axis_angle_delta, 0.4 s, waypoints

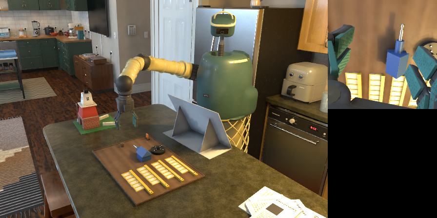R 949 12 187, 0 -1 -100, -90 43 0, 84. Base. Camera 1785 1092 797, -67 -65 -36, -69 72 0

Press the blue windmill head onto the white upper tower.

position: -2.8 10.2 -8.5; rotation: 0.03 -0.02 1.00 12.6
base: 0.0 0.0 0.0
